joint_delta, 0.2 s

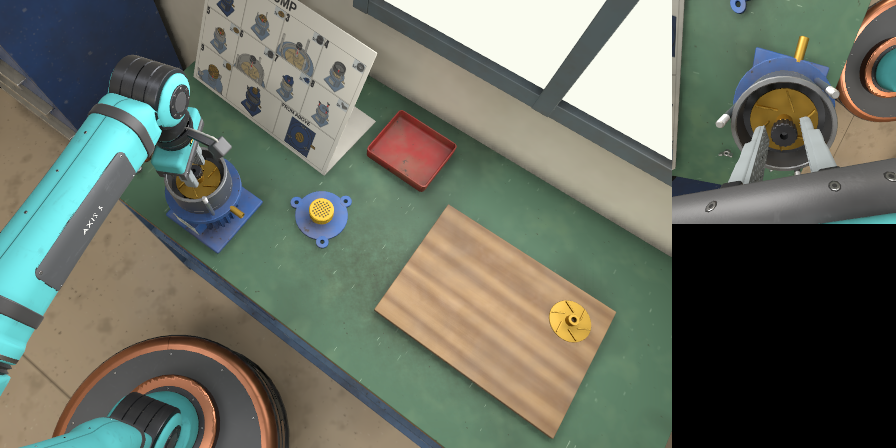R joints 4 -11 107 0 84 -101, 541 -30 180, 0 0 -100, -99 -13 0, 36. Camera 226 -367 922, 36 8 -93, 27 -96 2

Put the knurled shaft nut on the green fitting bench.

R499500500501500501464
